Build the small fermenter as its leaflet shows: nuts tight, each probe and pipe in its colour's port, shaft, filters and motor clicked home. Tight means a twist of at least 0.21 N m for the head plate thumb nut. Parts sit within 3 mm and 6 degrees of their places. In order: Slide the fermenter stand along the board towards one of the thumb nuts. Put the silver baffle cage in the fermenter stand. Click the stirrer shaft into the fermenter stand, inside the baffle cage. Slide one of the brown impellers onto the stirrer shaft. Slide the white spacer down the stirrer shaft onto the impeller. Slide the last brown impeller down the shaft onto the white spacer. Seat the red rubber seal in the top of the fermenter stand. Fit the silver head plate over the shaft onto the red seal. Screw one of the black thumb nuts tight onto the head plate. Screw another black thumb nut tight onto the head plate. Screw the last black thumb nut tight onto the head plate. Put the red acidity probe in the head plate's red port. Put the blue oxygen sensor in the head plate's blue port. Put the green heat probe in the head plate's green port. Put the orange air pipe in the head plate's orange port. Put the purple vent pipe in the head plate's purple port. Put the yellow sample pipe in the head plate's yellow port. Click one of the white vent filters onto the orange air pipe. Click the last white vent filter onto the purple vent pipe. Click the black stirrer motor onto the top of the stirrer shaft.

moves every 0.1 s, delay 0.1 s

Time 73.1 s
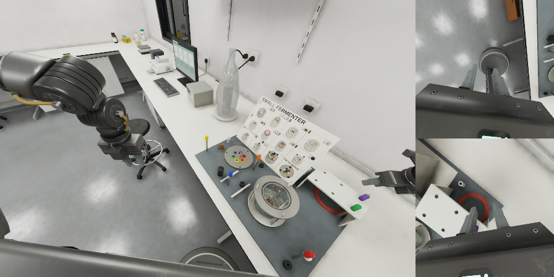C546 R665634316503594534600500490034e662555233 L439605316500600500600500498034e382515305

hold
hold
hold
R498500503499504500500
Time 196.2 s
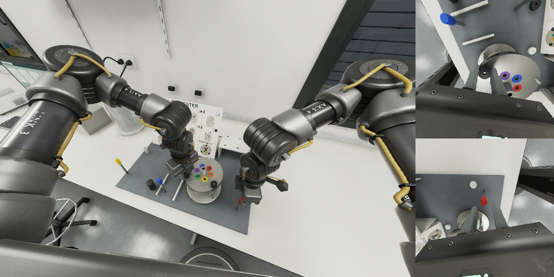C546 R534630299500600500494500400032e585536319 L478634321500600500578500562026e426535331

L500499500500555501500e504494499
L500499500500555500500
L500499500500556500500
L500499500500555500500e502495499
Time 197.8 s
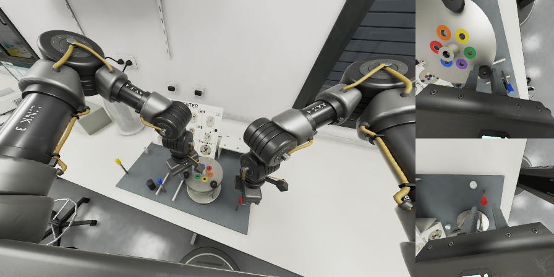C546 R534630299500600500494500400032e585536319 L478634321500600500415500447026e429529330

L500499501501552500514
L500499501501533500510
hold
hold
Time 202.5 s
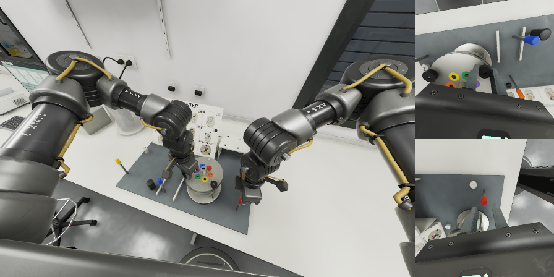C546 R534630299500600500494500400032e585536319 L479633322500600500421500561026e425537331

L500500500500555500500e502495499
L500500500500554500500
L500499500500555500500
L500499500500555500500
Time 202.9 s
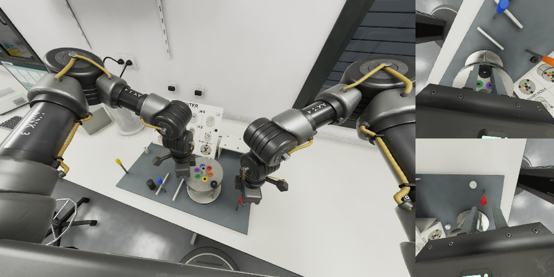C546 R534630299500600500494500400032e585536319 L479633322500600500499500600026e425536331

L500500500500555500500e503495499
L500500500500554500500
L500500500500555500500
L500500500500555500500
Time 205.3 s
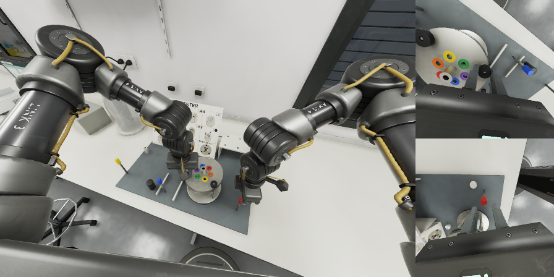C546 R534630299500600500494500400032e585536319 L478633321500600500400500502033e430527329

L500500500500496500500
L500500500500477500500
L500500500500457500500
L500500500500447500500e499502501
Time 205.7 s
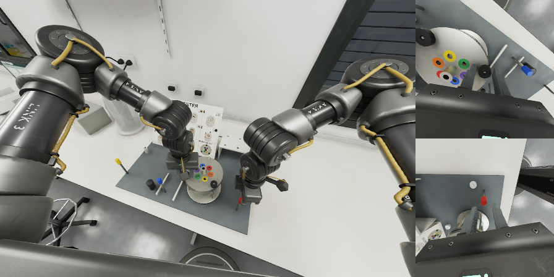C546 R534630299500600500494500400032e585536319 L479633321500600500400500490036e430527330

L500500500500445500500
L500500500500445500500
L500500500500445500500e497504501
L500500500500445500500
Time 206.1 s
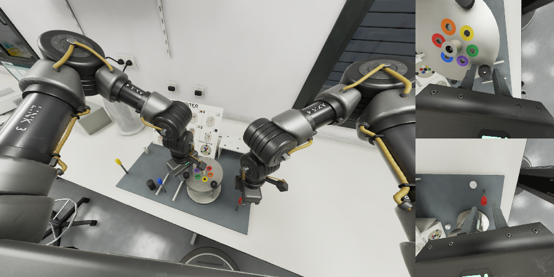C546 R534631299500600500494500400032e585536319 L478633322500600500437500422036e429529330

L500500500500446500500e500502500
L500500500500446500500
L500499500500446500500
L500500499500445500500
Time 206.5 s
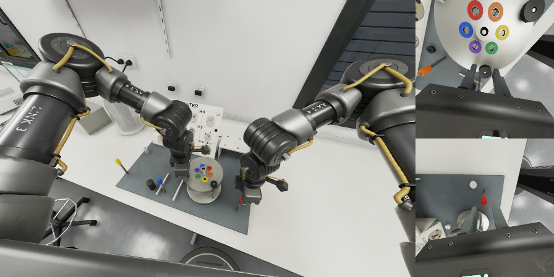C546 R534630299500600500494500400032e585536319 L478633322500600500513500401036e428530330

L500501499500444500500e499504501
L500501500500446500500
L500500500500445500500
L500500500500445500500e499502500
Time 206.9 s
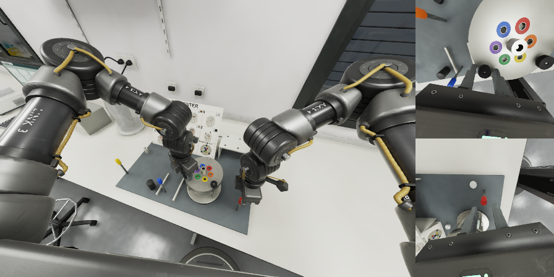C546 R534630299500600500494500400032e585536319 L479633321500600500575500434036e427532331

L500500500500445500500
L500499500500446501500
L500499500500445501500
L500500500500445500500e498504501
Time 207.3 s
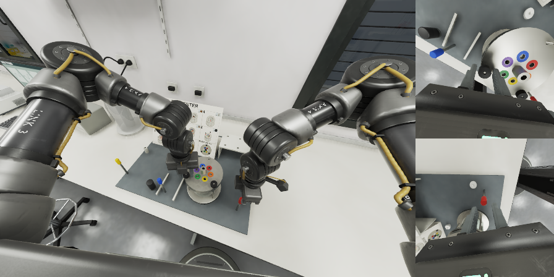C546 R534630299500600500494500400032e585536319 L478633322500600500598500519036e426533331

L500501500500445500500
L500500500500445500500e500501500
L500500500500444500500
L500499500500446500500
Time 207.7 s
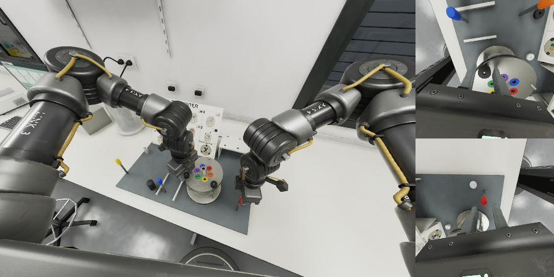C546 R534631299500600500494500400032e585536319 L478634322500600500562500579036e426535331

L500500500500446500500
L500500500500445500500e498504501
L500500500500445500500
L500500500500445500500e500501500
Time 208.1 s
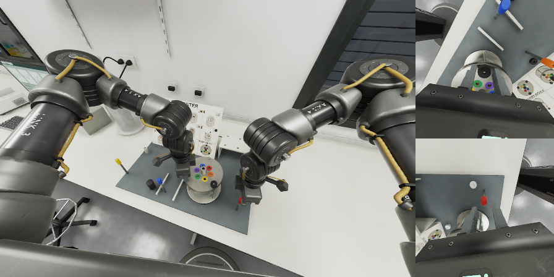C546 R534630299500600500494500400032e585536319 L478633322500600500476500597036e425537331

L500500499500448500500
L500499499500468500500
L500500499500489500500
L500500500
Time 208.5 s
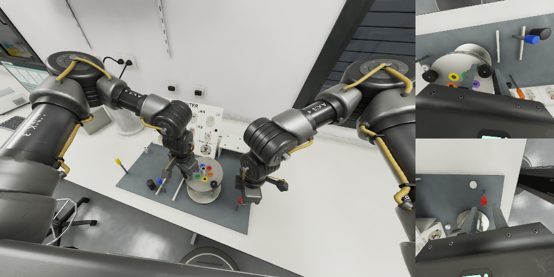C546 R534630299500600500494500400032e585536319 L479633322500600500420500560036e425538331

L500500500500500500464
hold
hold
hold
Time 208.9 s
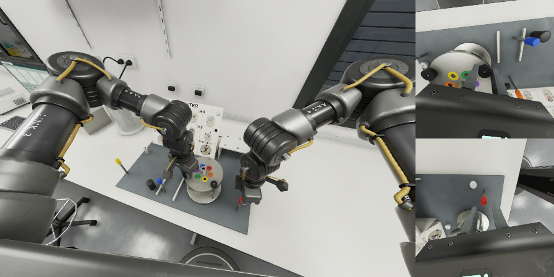C546 R534630299500600500494500400032e585536319 L479633322500600500419500559027e425538331

hold
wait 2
L499500500500523500500
L499500500500545500500
L499500500500554500500e502495499
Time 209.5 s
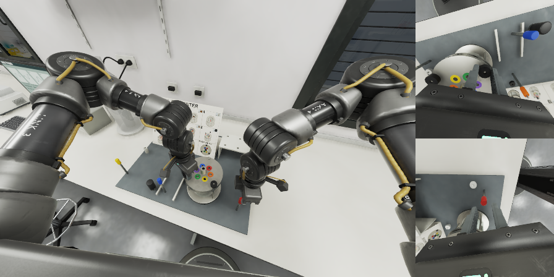C546 R534630299500600500494500400032e585536319 L479633322500600500434500575027e425538331

L499500500500555500500
L499500500500555500500
L499499500500555500500
L499499500500554500500e502494499
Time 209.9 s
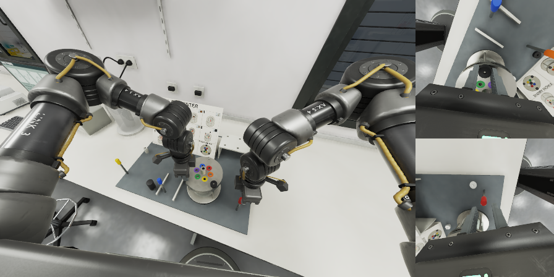C546 R534630299500600500494500400032e585536319 L478633322500600500509500600027e425536331

L499500500500554500500
L499500501500555500500
L499500501500555500500e502496499
L500500501500556500500
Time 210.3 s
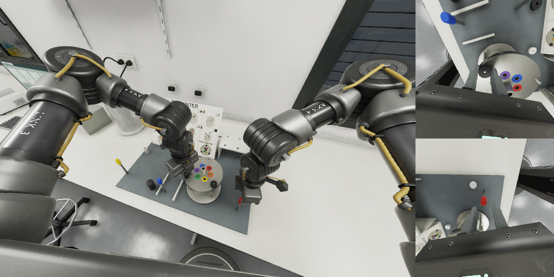C546 R534631299500600500494500400032e585536319 L478634322500600500571500570027e425535331

L500500501500555500500
L500500501500555500500e504494499
L500500501501555500500
L500500501501555500500
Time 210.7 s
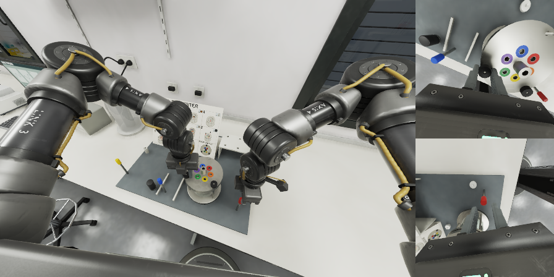C546 R534630299500600500494500400032e585536319 L479634321500600499599500486027e427533331

L500500501500555500500
L500500501500555500500e503496499
L501500500500555500500
L501499500500554500500
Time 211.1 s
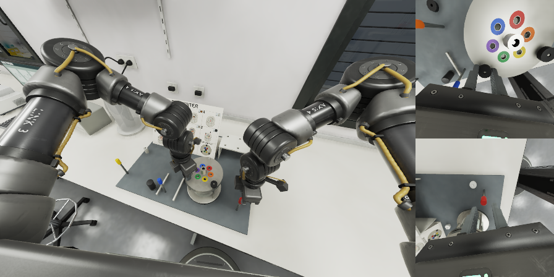C546 R534630299500600500494500400032e585536319 L478634322500600500565500424027e428532331

L501499500500555500500e503494499
L501499500500555500500
L501499500500556500500
L501499500500555500500e502495499
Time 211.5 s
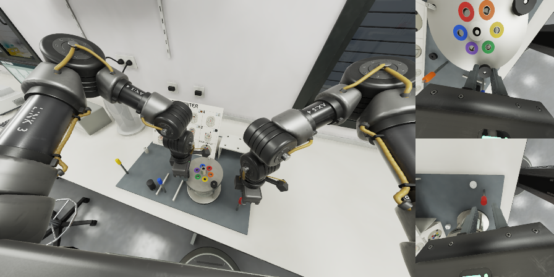C546 R534630299500600500494500400032e585536319 L478634322500600500480500402027e429530330

L501499500500555500500
L501499500500555500500
L501499500500555500500e501494499
L501499500500554500500
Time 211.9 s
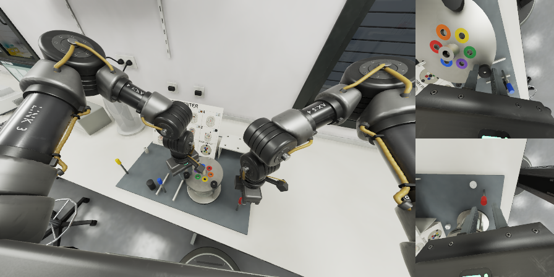C546 R534630299500600500494500400032e585536319 L479634322500600500415500447027e430529330

L501499500500552500514
L501499500500533500509
L501499500500512500500
hold
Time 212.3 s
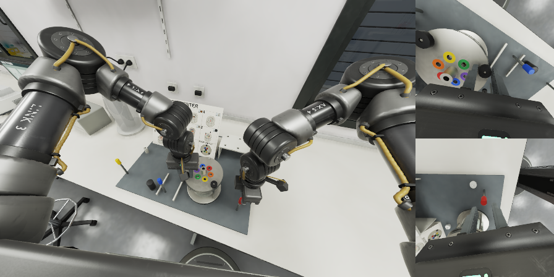C546 R534630299500600500494500400032e585536319 L479633322500600500400500503036e430527330

L499499499500496500500
L499500499500477500500e499499500
L499500500500457500500
L499500500500447500500
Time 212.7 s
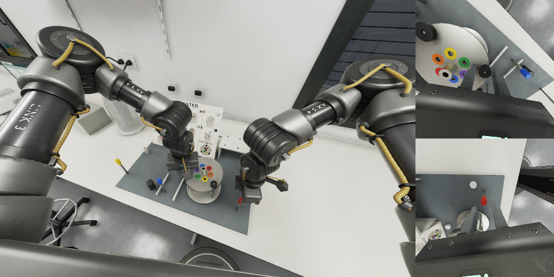C546 R534630299500600500494500400032e585536319 L479633322500600500402500482036e430527330

L499500500500444500500e497503501
L500500500500445500500
L501500500500446500500
L500500500500446500500e497504501
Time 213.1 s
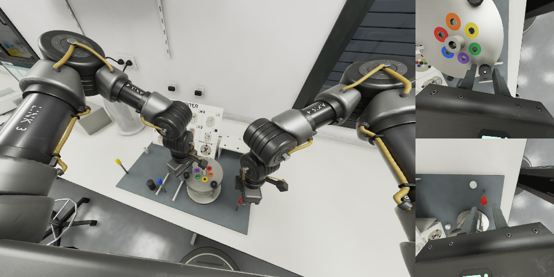C546 R534631299500600500494500400032e585536319 L478633322500600500438500422036e429529330

L500500500500445500500
L500500500500445500500
L500500500500445500500e499502500
L500500499500444500500
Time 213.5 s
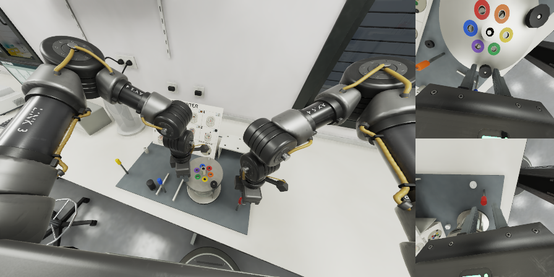C546 R534631299500600500494500400032e585536319 L478633322500600500523500403036e428531330

L500500499500445500500
L500500499500446500500
L500500500501445500500e499503501
L500500500500445500500
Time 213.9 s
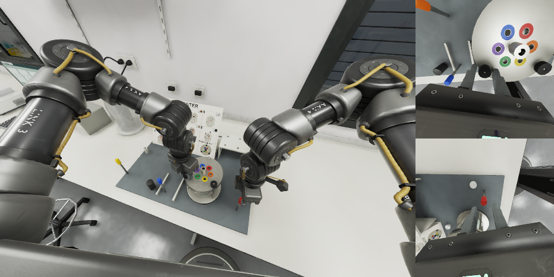C546 R534630299500600500494500400032e585536319 L478633322500600500587500450036e427532331

L500500500500445500500
L500500500500445500500e500502500
L500500500500444500500
L500499500500445500500
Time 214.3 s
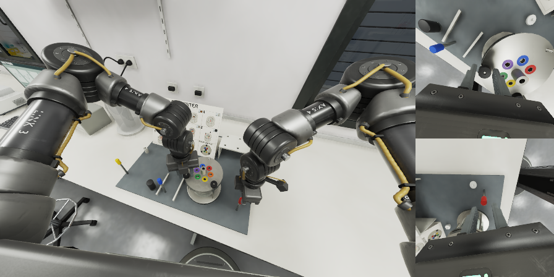C546 R534630299500600500494500400032e585536319 L478633322500600500596500530036e426534331

L500500499500446500500
L500500499500446500500e501501500
L500500500500445500500
L500499500499445500500
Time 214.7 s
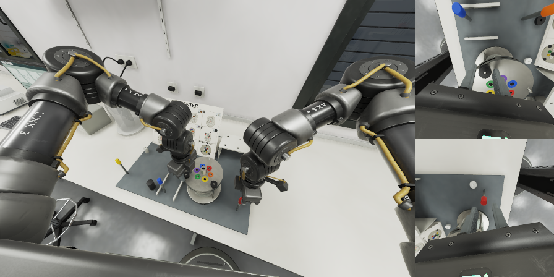C546 R534630299500600500494500400032e585536319 L478633321500600500554500584036e426535331

L500500500499445500500
L500500500500445500500e499503501
L500500500500446500500
L500500499500446500500
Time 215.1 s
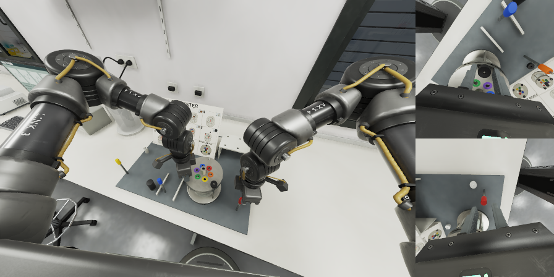C546 R534631299500600500494500400032e585536319 L479633322500600500466500594036e425537331

L500500500500449500500e500502500
L500500500500467500500
hold
hold
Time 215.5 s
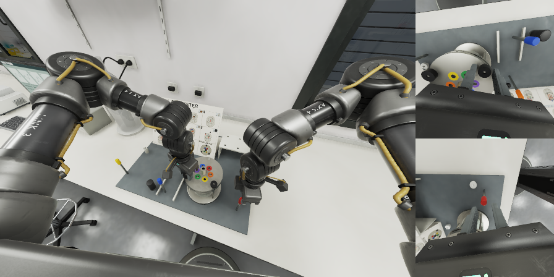C546 R534631299500600500494500400032e585536319 L478633322500600500419500559036e425538331

L500499500500500500464
hold
L500500500
hold
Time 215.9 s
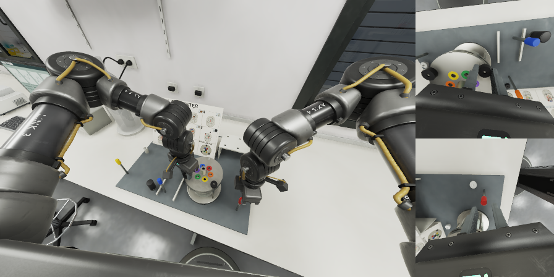C546 R534631299500600500494500400032e585536319 L479633322500600500419500558027e425538331

hold
hold
L500500500500522500500
L500501500500544500500
L500500499500554500500e503496499
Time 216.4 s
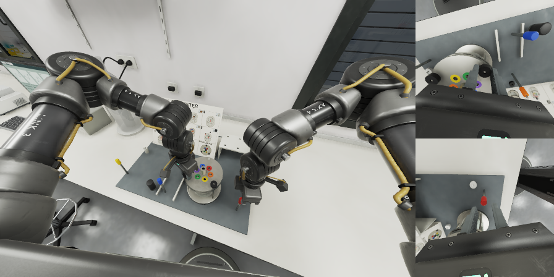C546 R534631299500600500494500400032e585536319 L479633322500600500433500575027e425538332

L500500499500554500500
L499500500500554500500
L499500500500553500500
L499500500500554500500e503495499
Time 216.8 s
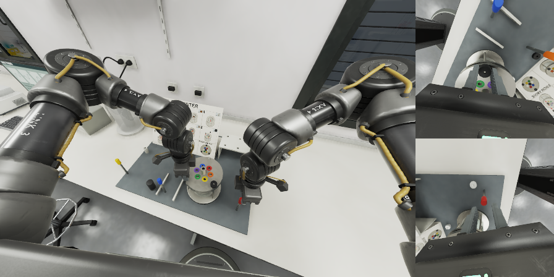C546 R534630299500600500494500400032e585536319 L478633321500600500506500600027e425536331

L499500500500554500500
L499500501500554500500
L499500501500554500500
L499500500500553500500e504495499
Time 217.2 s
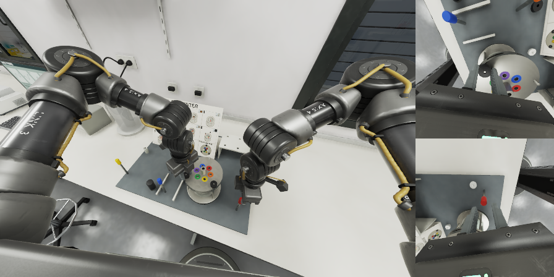C546 R534631299500600500494500400032e585536319 L478633321500600499569500572027e425535331

L499501500501554500500
L500500500501554500500
L500500500500554500500e503496499
L500500500500554500500
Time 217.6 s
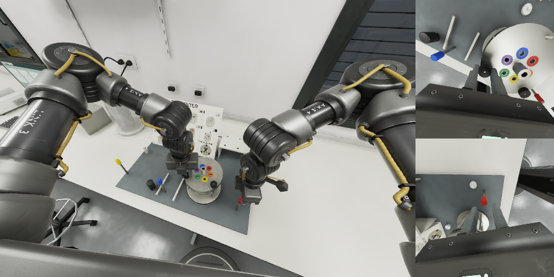C546 R534631299500600500494500400032e585536319 L478633321500600500600500501027e426534331

L500500500500553500500
L500500500500543500500
L501500500500532500500e504495499
L501501500500527500500
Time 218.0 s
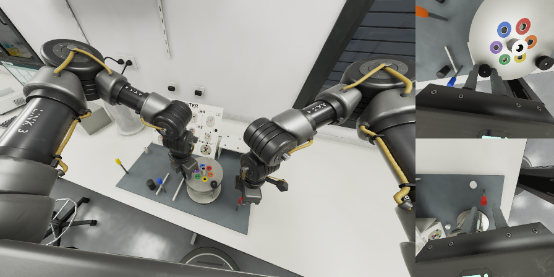C546 R534630299500600500494500400032e585536319 L478633321500600500572500431027e427532331

L501501500500526500500
R501500500 L501500500500527500500
L501500500500527500500
L501500500500527500500
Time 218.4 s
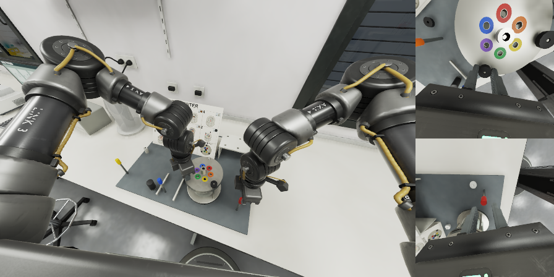C546 R534630299500600500494500400032e585536319 L479633322500600500541500409027e428531330

L500500499500526500500
L499500499500526500500
L499500500500526500500e501495499
L499500500500526500500
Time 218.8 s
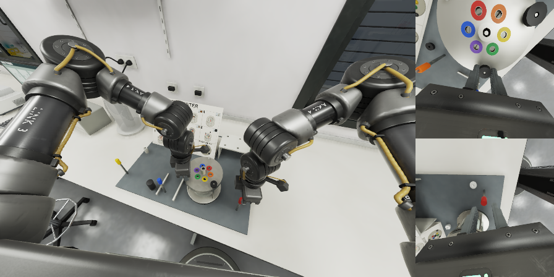C546 R534630299500600500494500400032e585536319 L479633321500600500505500400025e428531330

L499500500500527500500
R499500500 L500500500500527500500
L500500500500527500500
L500500500500527500500
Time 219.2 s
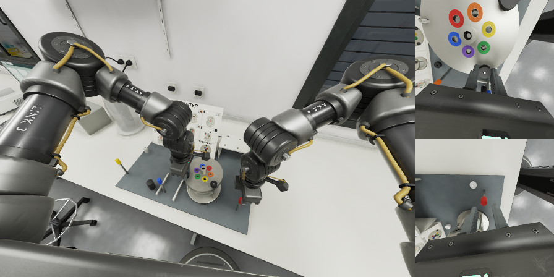C546 R534630299500600500494500400032e585536319 L479633321500600500468500405025e429529330

L500500500500528500500
L500500500500528500500
L500500501500527500500e502496499
L500500500500527500500
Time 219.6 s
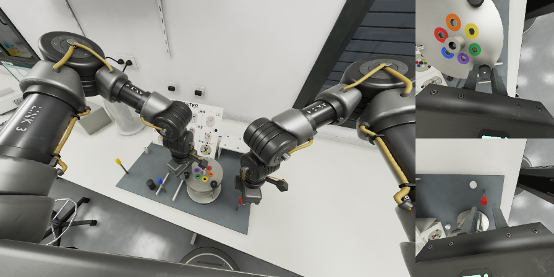C546 R534630299500600500494500400032e585536319 L479633321500600500435500424028e429529330

L500500500500525500500
L500500500500516500500
hold
hold
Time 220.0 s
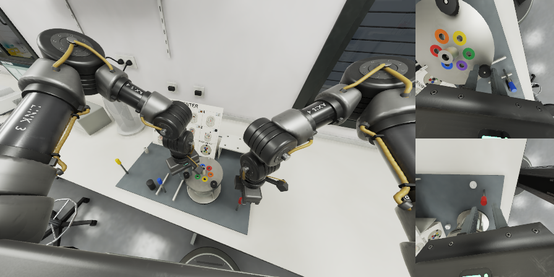C546 R534630299500600500494500400032e585536319 L479633321500600500416500446026e429528330

L500500500500508500500
L500500500500517500500
L500500500500520500500
L500500500500520500500
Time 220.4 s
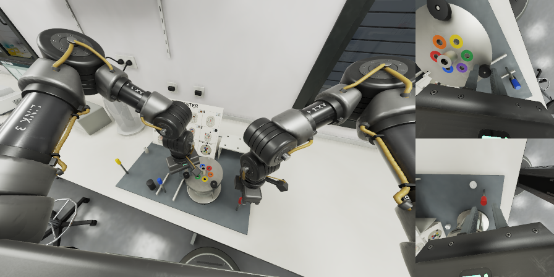C546 R534630299500600500494500400032e585536319 L478633322500600500409500458026e430528330

L500500500500514500500
hold
hold
L500500500500510500500
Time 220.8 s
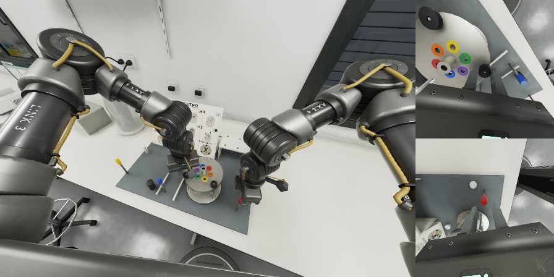C546 R534630299500600500494500400032e585536319 L478633322500600500404500472026e429528330

L500500500500518500500e502496499
L500500500500521500500
L500500500500520500500
L500499500500513500500
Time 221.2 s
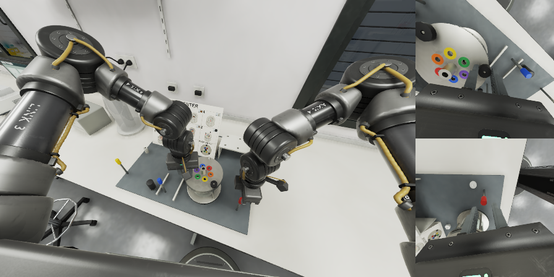C546 R534630299500600500494500400032e585536319 L479633322500600500400500495027e430527329

hold
hold
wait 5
L500499500500501500515
L500499500500501500509
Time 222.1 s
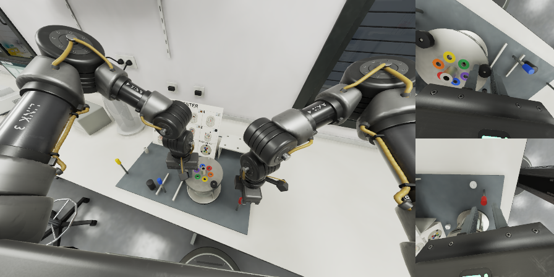C546 R534630299500600500494500400032e585536319 L478633322500600500400500502027e430527329

hold
L500499499500500500500
L500494499
L500484499
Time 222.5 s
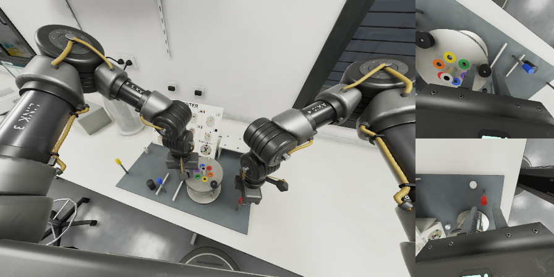C546 R534630299500600500494500400032e585536319 L479633322500600500400500503036e430527329

L500470500500497500500
L501457500501492500500
L501449500501488500500e491459481
L500447499501487500500e490458478
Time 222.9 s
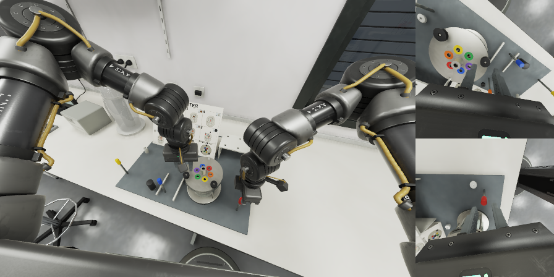C546 R534630299500600500494500400032e585536319 L479618322500600501400500495036e428517325

L499447498501486500500
L499445499501486501500
L500445500500486501500
L500445502500486500500
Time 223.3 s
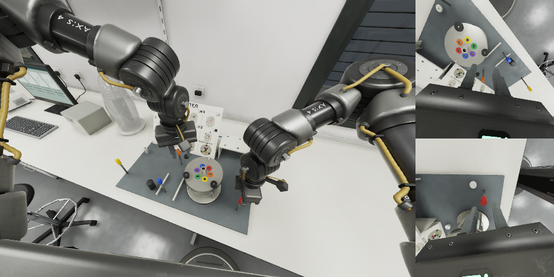C546 R534630299500600500494500400032e585536319 L478595321499600503403500475036e423501316

L499448507501485500500e494471474
L497450516501483501500e499474475
L496457527501482501500
L494466539501482501500
